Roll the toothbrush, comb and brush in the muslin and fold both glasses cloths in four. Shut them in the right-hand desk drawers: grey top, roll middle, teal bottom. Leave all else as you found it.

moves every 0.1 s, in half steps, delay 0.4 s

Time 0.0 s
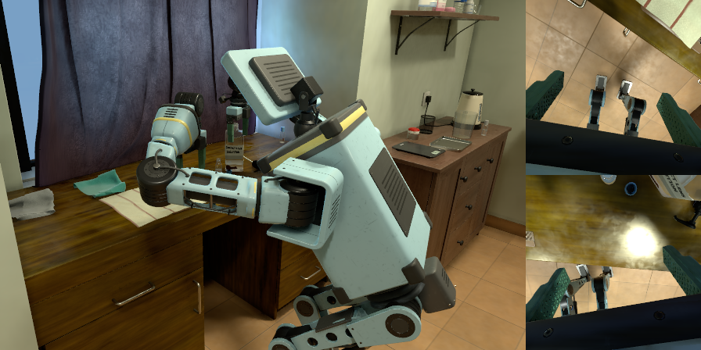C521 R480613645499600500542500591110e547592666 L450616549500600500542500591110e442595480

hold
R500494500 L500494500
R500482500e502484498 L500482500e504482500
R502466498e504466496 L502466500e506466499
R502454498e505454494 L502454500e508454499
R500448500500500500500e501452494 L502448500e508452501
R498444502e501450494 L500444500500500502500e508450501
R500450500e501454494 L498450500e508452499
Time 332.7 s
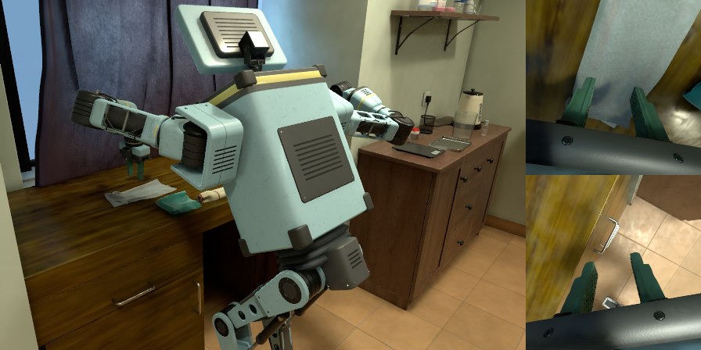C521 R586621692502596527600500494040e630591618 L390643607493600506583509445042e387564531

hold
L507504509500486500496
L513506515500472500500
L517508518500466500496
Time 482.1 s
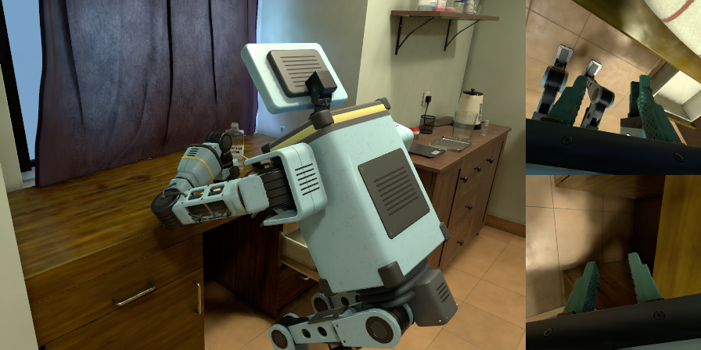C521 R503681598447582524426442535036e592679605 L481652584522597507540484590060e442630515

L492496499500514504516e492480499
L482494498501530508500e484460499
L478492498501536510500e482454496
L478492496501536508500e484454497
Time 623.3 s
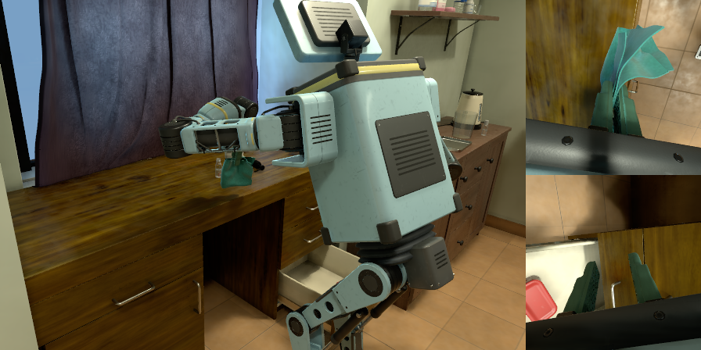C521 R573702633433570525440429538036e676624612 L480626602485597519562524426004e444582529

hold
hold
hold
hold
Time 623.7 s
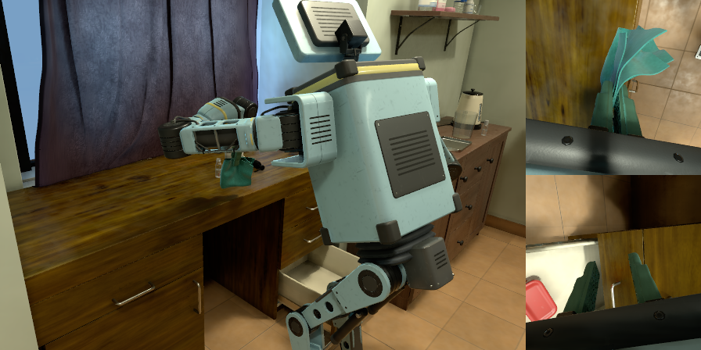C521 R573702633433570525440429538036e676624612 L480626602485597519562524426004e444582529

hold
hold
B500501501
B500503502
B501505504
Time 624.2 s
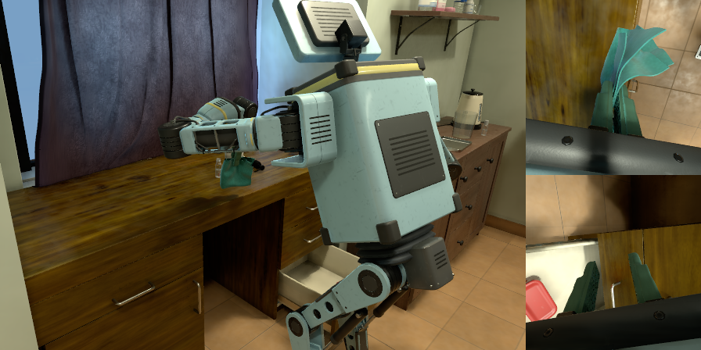C521 R573702633433570525440429538036e676624612 L480626602485597519562524426004e444582529

B501505504
B500500500
hold
hold
hold
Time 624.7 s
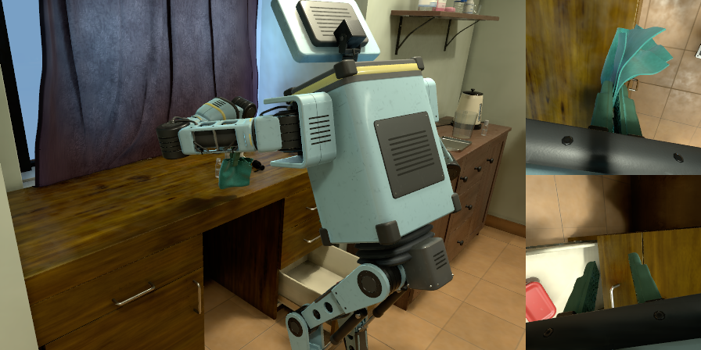C521 R570702632432570524440429537036e674624612 L478626600485597519563524426004e443582527

hold
hold
hold
hold
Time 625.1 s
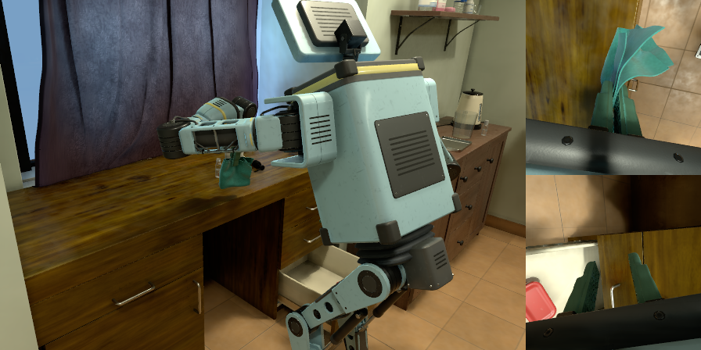C521 R572702632432570524440429537036e675624612 L479625601485597519563524426004e443582528

hold
hold
hold
hold
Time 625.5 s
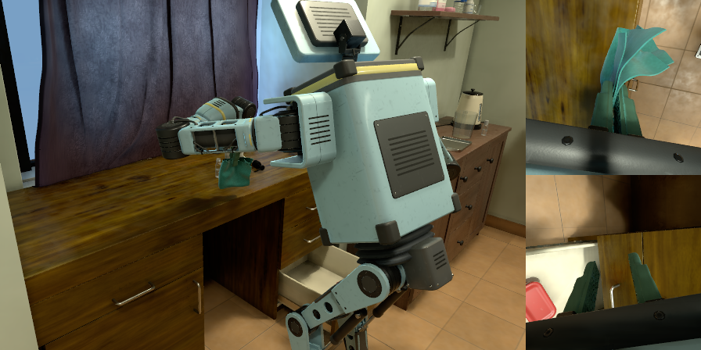C521 R572702632432570524440429537036e675624612 L479626601485597519563524426004e443582528

hold
hold
hold
hold
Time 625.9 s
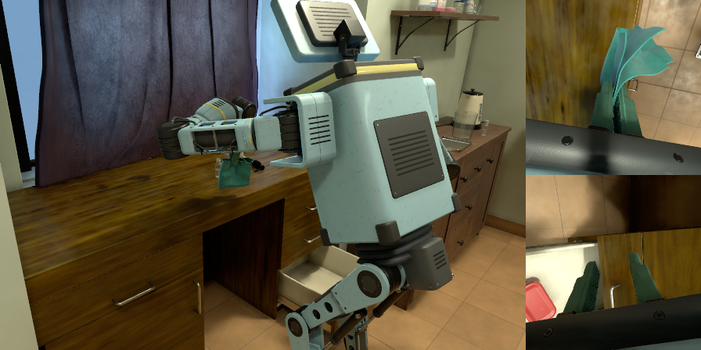C521 R572702632432570524440429537036e675624612 L479626601485597519563524426004e443582528

hold
hold
hold
hold
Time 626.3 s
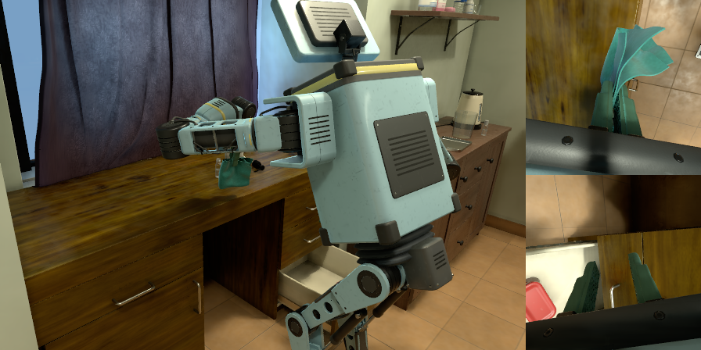C521 R572702632432570524440429537036e675624612 L479626601485597519563524426004e443582528

hold
hold
hold
B496497497
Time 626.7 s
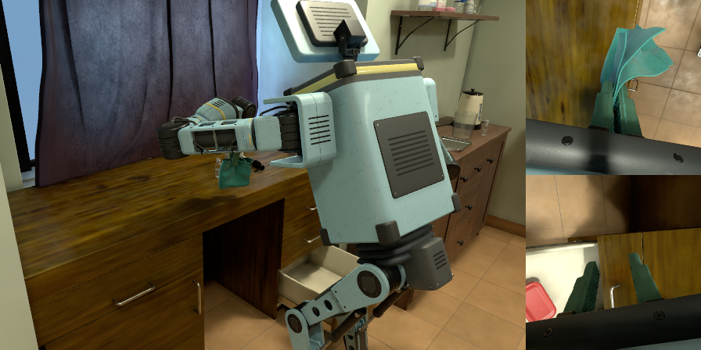C521 R572702632432570524440429537036e675624612 L479626601485597519563524426004e443582528

B486491491
B472483483
B461476476
B454472471
B453471470
B457474473
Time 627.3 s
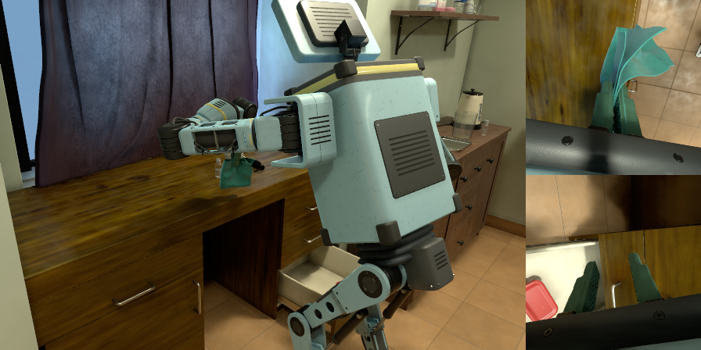C521 R577702631433570525441429539036e683624607 L483626602486597519562524425004e449582529

B466479479
B478487486
B492495494
B502496496
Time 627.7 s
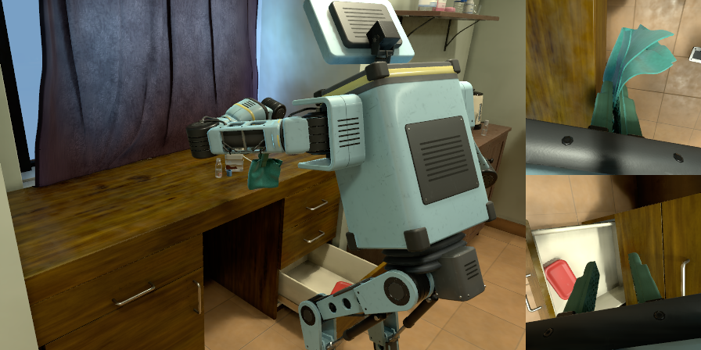C521 R610702621435570531445429544036e711624590 L515625601487597521554524420004e471582532

B507491491
B508484484
B510478478
B512472473
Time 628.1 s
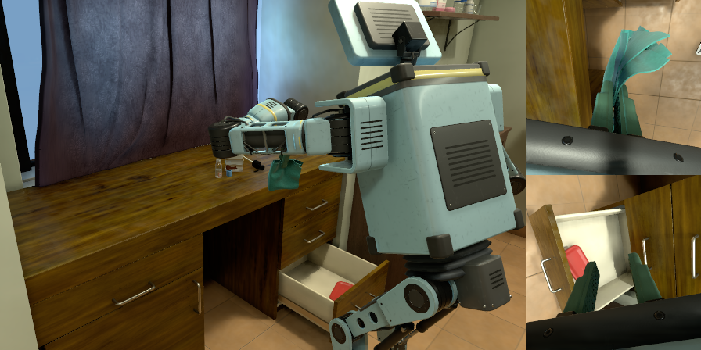C521 R619701619436570533446429545036e719624584 L523625600488597521552525418004e478582533

B514468469
B515465467
B516464466
B516465465
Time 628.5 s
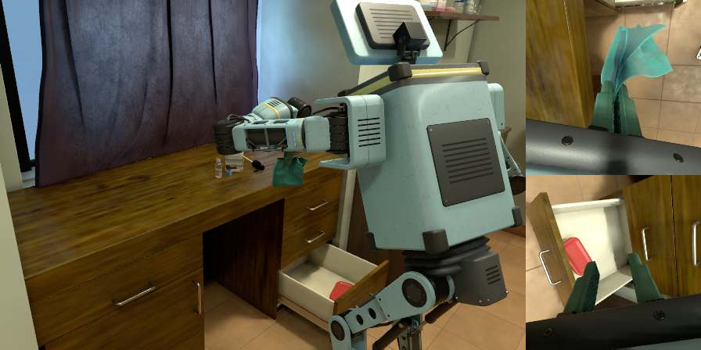C521 R631702626439570537449429548036e728624586 L534625614489597522547524415004e484582550

B515466466
B514468469
B512472473
B510477478
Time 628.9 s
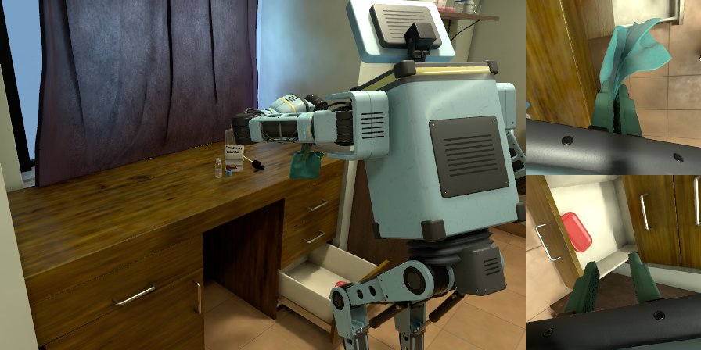C521 R649702637442570542453429553036e744624588 L551626633491597522539524411004e498582576

B508483483
B505490489
B502496495
hold
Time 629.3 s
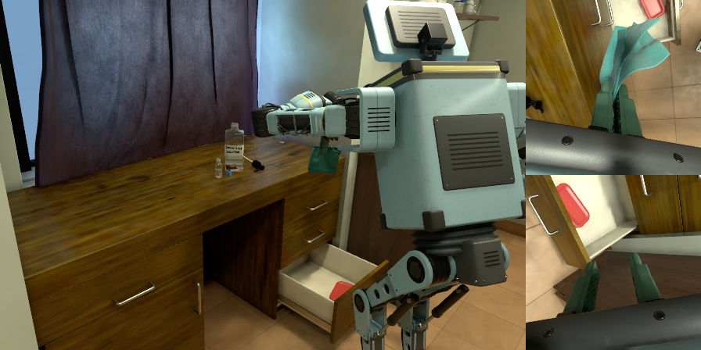C521 R670702645446570548459429557036e758624587 L572626651493597523530524408004e511582597

hold
hold
hold
hold
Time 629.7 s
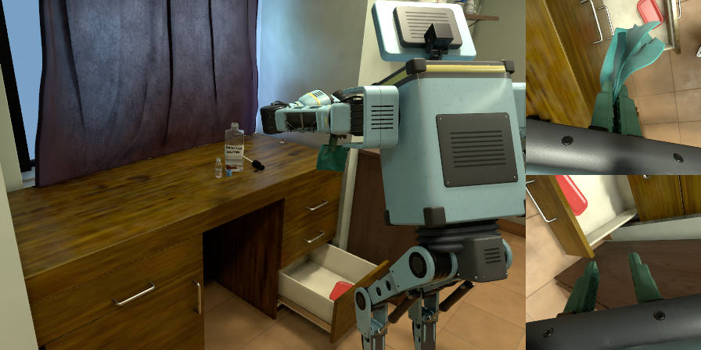C521 R674702647447570549460429558036e761624587 L576626655494597523528524407004e515582601

hold
hold
hold
hold
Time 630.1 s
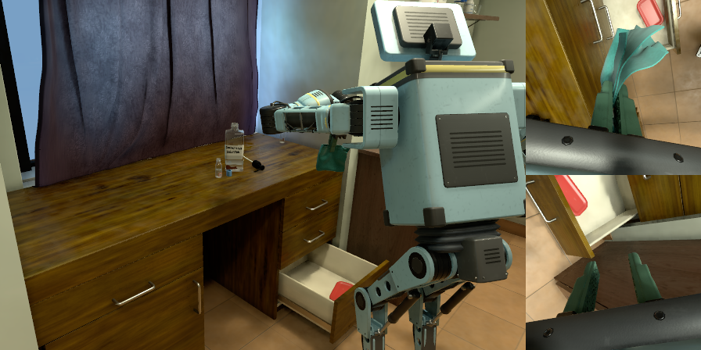C521 R674702646447570549460429558036e761624587 L576626654494597523529524407004e514582601

hold
hold
hold
hold
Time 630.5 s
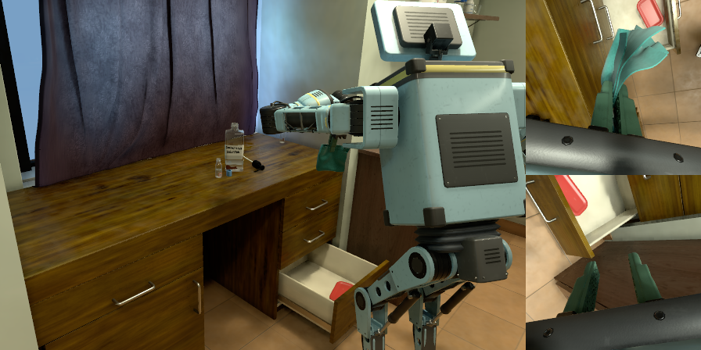C521 R674702646447570549460429558036e761624587 L576626654494597523529524407004e514582601

hold
hold
hold
L498512500498484498500
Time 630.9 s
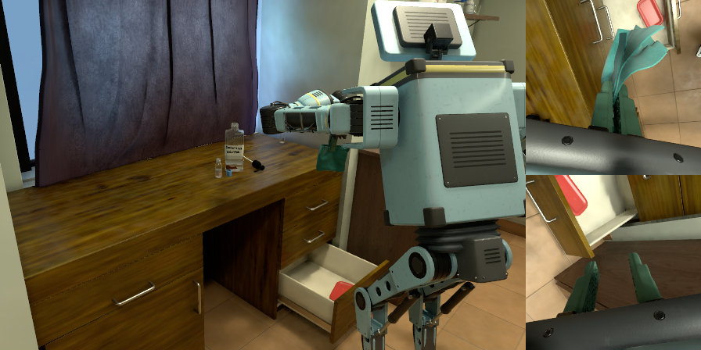C521 R674702646447570549460429558036e761624587 L576626654494597523529524407004e515582601

L498526500498470498500
L498534500498464498500
L498534500498464498500
L496532498498464496500
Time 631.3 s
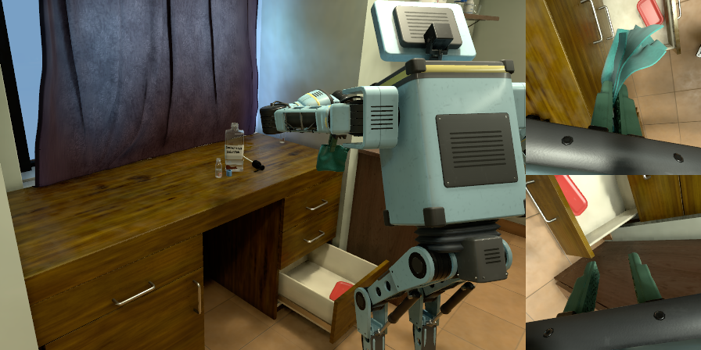C521 R674702646447570549460429558036e761624587 L576626654494597523530524408004e515583601

L496532498498462496500
L498532498496462496500
L500532498496464498500
L500532498498464498500
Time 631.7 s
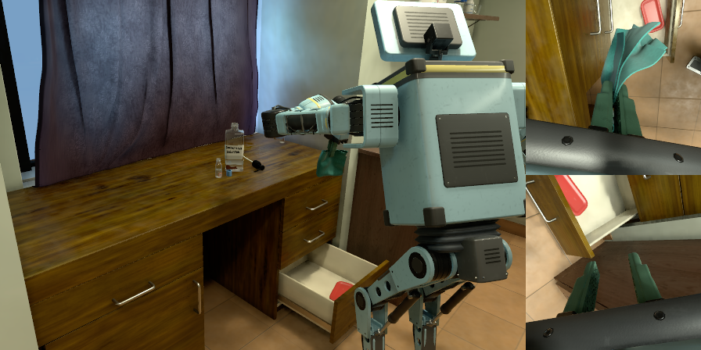C521 R674702646447570549460429558036e761624587 L576633654490598519554522418004e517587602

L500532498498464496500
L498530498500462496500
L498530498503462494500e503516494
L498532498503464494500
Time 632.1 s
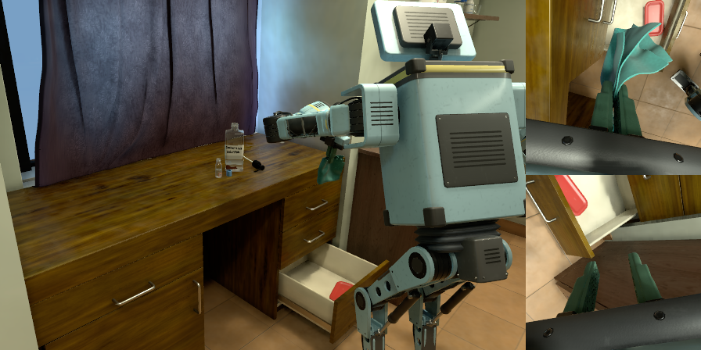C521 R674702646447570549460429558036e761624587 L575641654488598514577518438004e519592602

L498532496503464494500
L500530498505464494500
L500530500505462494500
L498530500503462494500
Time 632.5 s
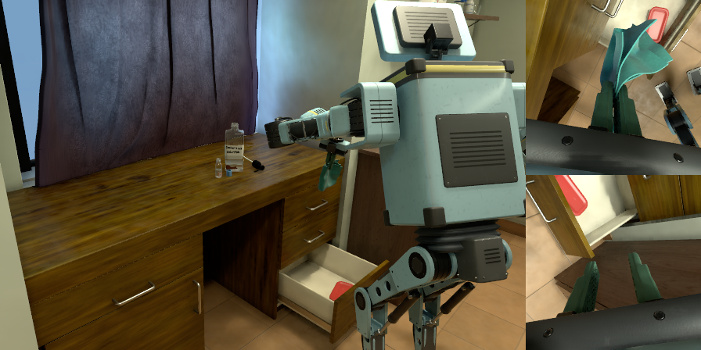C521 R674702646447570549460429558036e761624587 L575646653488599511590516459004e520596601

L498530498503464494500
L498528498503464494500
L500528498504464496500
L500528498504464496500
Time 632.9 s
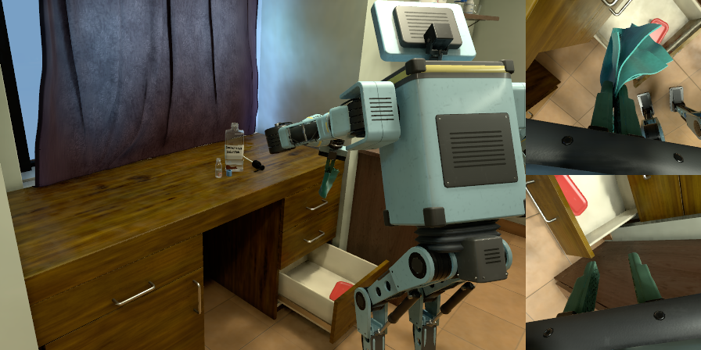C521 R674702646447570549460429558036e761624587 L575654653489599510599512489004e521602599

L498526500504462496500e505514492
L498524500504462496500
L500522500504464496500
L500524498502464496500
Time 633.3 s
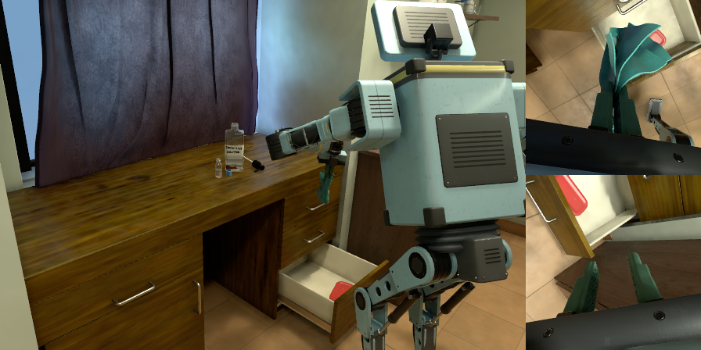C521 R674702646447570549460429558036e761624587 L575659653490599510599509513004e522606597

L498524498504464496500
L498526498504464496500
L498524500504462496500
L500524500504462496500
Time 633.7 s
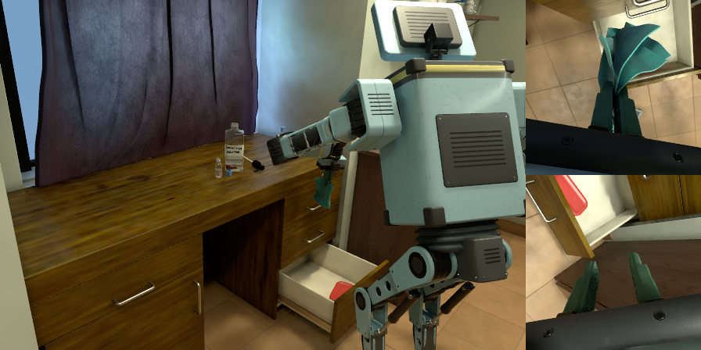C521 R674702646447570549460429558036e761624587 L574665653490599509590505543004e523610595

L498524498504466496500
L498514498502480498500
L498504500500492500500
L500500500500498500500
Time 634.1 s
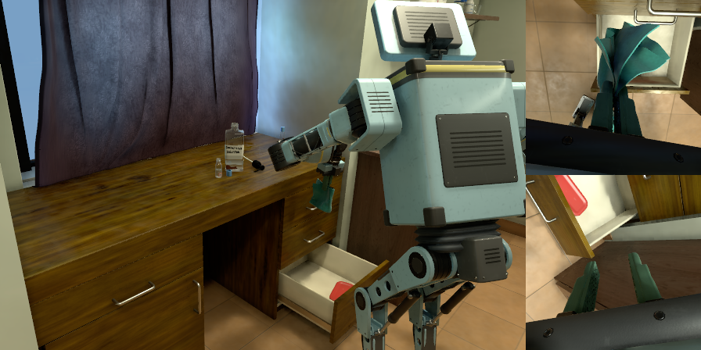C521 R674702646447570549460429558036e761624587 L574670653490599509577502563004e525614592

L500500500
hold
hold
hold
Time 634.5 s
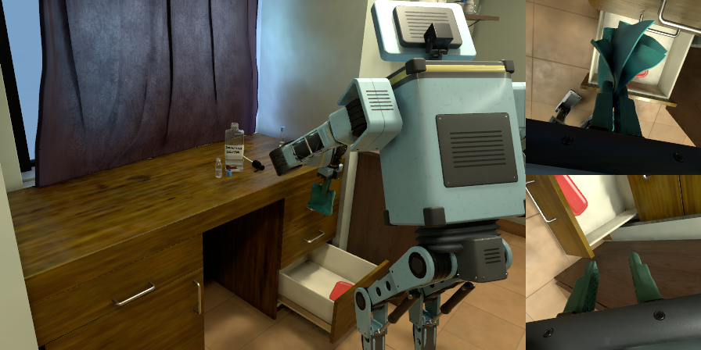C521 R674702646447570549460429558036e761624587 L574672652490599509568500573004e526616591

hold
hold
hold
hold
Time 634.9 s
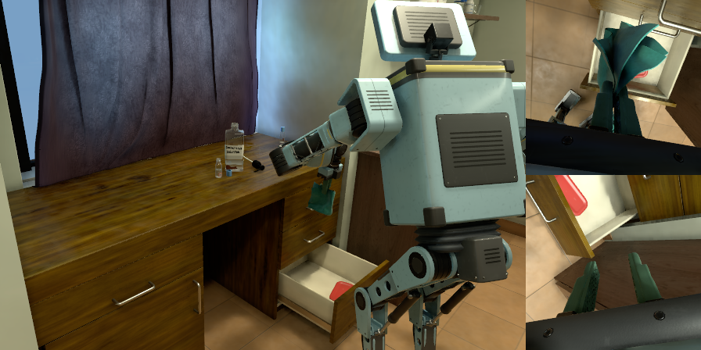C521 R674702646447570549460429558036e761624587 L574672652490599510569500573004e526616591

hold
R500504500 L502502500
R500510498e500508500 L502510500e502512500
R500516498e502516502 L502518500e504528498
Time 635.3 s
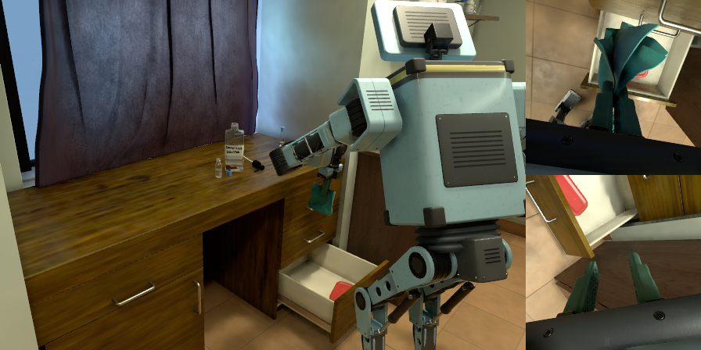C521 R674702646447570549460429558036e761624587 L574672652490599510569500573004e526616591

R500522498e502522502 L502524498e507542495
R500528498e502528500 L502528498e507546495
R500534498498500500500e500534500 L500536500500500500500e506552497
R500540500e500538500 L500540500e506556497
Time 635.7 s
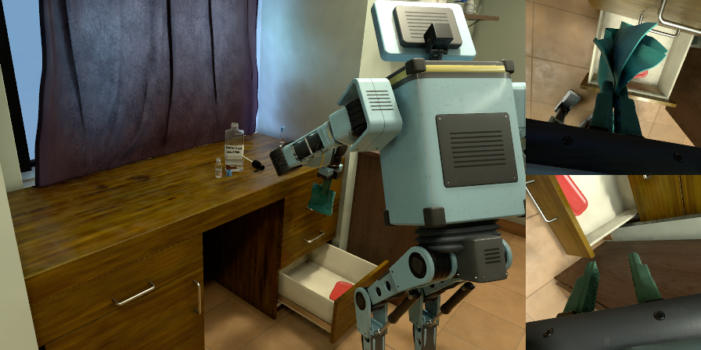C521 R674703646447570549460429558036e761626587 L574674652490599509569500573004e526619591

R500544500e498542500 L500544500e507558495
R500550500e496544498 L500550500500500500500e509560493
R500550502e494544497 L500550500e509558493
R500544502e496540500 L500544500e506552497
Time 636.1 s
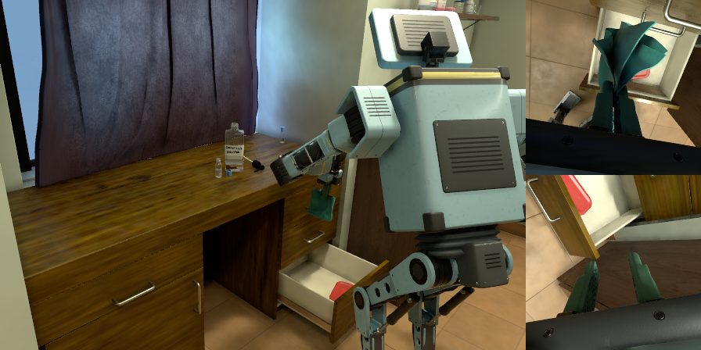C521 R674710646448570548460430559036e761633587 L574681652490599509569500573004e527630590

R500538500e500538500 L500538502e504548498
R500542500e498540500 L500542500e504550498
R500544500e498540500 L500544500e504550496
R500540500e500538500 L500540500e504548498
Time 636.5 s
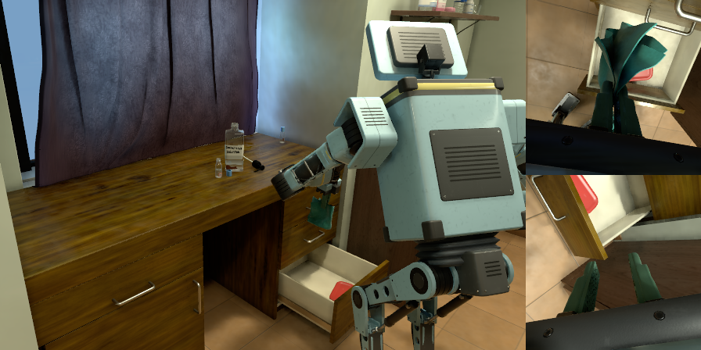C521 R674722646448570548460430559036e760642587 L574693652490599509569500573004e529642589

R500538500e500538500 L500540500e504548498
R500542500e498540500 L500542500e504550498
R500542500e498540500 L500542500e504550498
R500544500e498540500 L500544500e504550498
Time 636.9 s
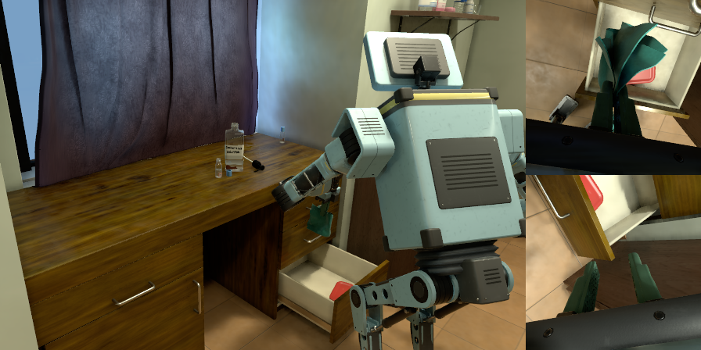C521 R674731646448570548460430559036e759650587 L574702652490599509569500573004e530652588

R500542500e498540500 L500542500e502548498
R500540500e498540500 L500540500e502548500
R500538500e500538502 L500538502e502550500
R500544500e498542502 L500544500e504552500
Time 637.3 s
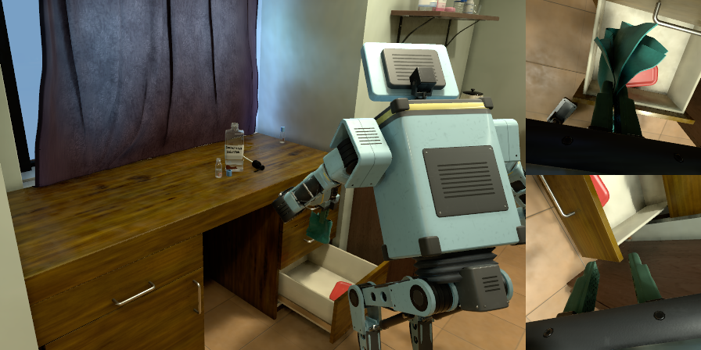C521 R674739646448570548460430559036e759659587 L574710652490599509569500573004e531663588

R500544502e498542502 L500544500e502552500
R500542500e500542500 L500542500e502552500
R500544500e500542500 L500544502e504554500
R502544500e500542500 L500544500e504554500
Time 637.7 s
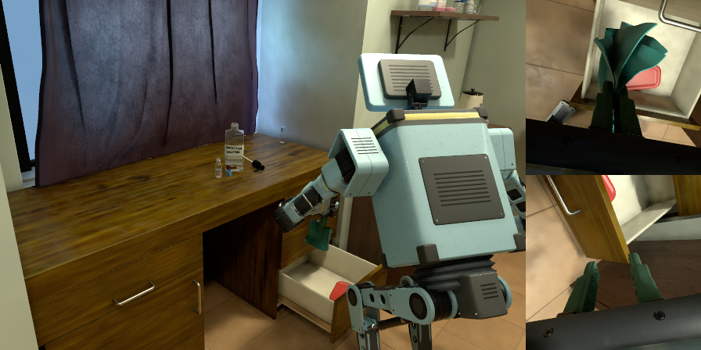C521 R674747646448570548460430559036e759668587 L574719652490599509569500573004e531674588

R500542500e500540500 L500542500e502552502
R500540500e500540502 L500540500e502552502
R500542500e500542500 L500542500e502554502
R500542500e500542502 L500542500e502556502
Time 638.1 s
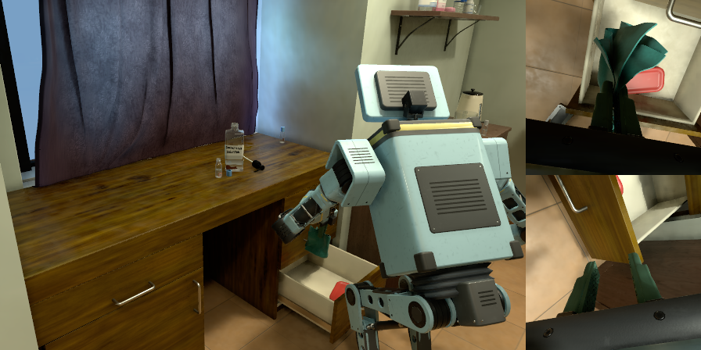C521 R674757646448570548460430559036e759677587 L574728652490599509569500573004e532685588

R500542500e500542502 L500542500e502556502
R500542502e500542502 L500542500e504556502
R500542500e498542500 L500542500e504556502
R500542500e498542500 L500542500e504554502
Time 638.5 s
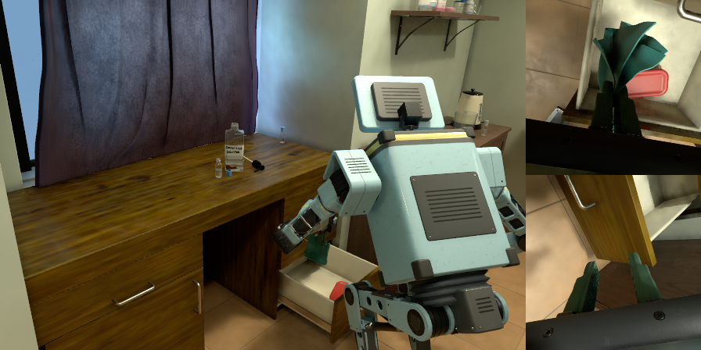C521 R674766646448570548460430559036e759685588 L574737652490599509569500573004e532697588

R500540500e500540500 L500540502e504554502
R500538502e500540502 L500538502e504552502
R500540502e498540500 L500540500e504552502
R500540500e498540500 L500540500e504552500
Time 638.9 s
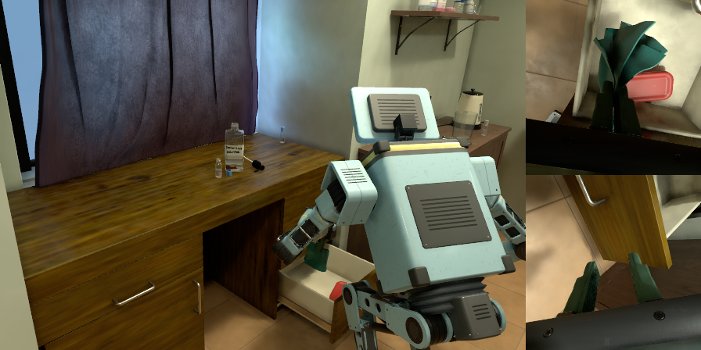C521 R674775646448570548460430559036e759694588 L574746652490599509569500573004e532709588

R498540500502500500500e498540500 L500540500e506552501
R498538502e498538500 L500538502e506550499
R500538502e496536500 L500538502e506548499
R500538500e496536498 L500538500e508546497
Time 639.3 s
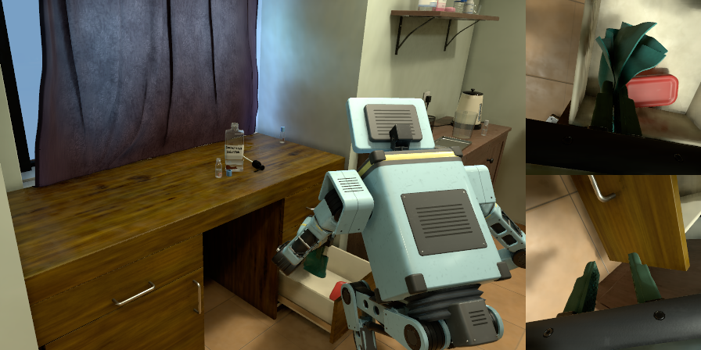C521 R674784646448570548460430559036e758703588 L574755652490599509569500573004e533720589

R500538500e496534498 L500536500e508544495
R500532500e498530500 L500530500e508540495
R500524500e498522500 L500524500502500500500e510532495
R500518500e498516500 L500518500e511524491
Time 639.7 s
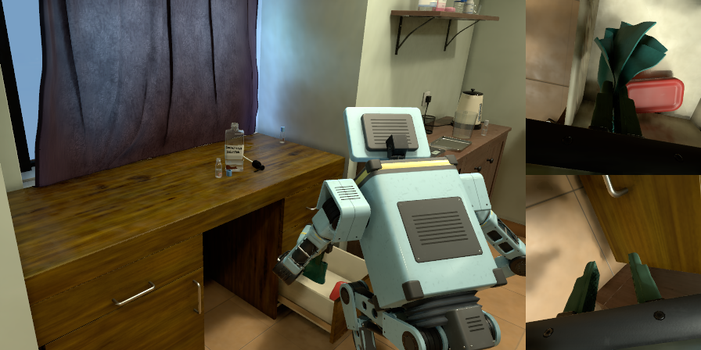C521 R674793646448570549460429558036e758711588 L574764653490599509569500573004e535731588

R500514500 L500512500e513516491
L500508500e511508493
Le506504497
hold
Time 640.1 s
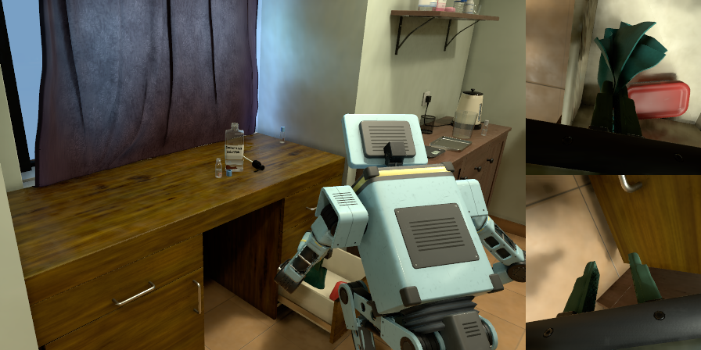C521 R674798646448570549460429558036e757716588 L574769653490599510569500573004e537738587

hold
hold
hold
hold
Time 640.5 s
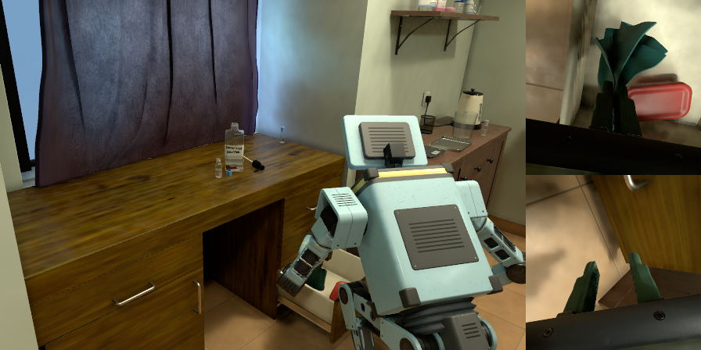C521 R674800646448570549460429558036e757716588 L574770653490599510569500573004e538739586

hold
L490512503
L481524508498500502500
L475532512
L475532516
L476532516500498500500
L479530514
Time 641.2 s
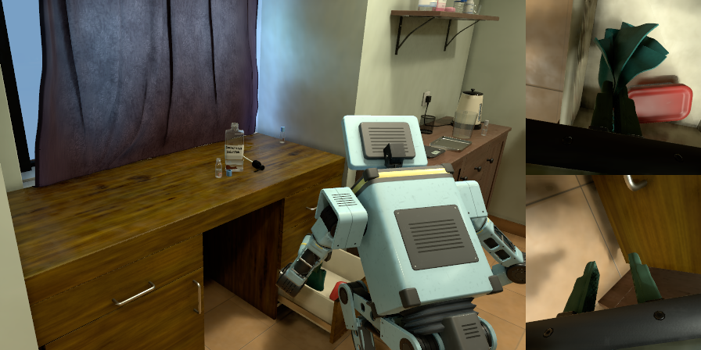C521 R674800646448570549460429558036e757716588 L572774654489599509569501572004e537739586

L483534511500500502500
L489538507498500504500
L494540503
L494540503498498502500
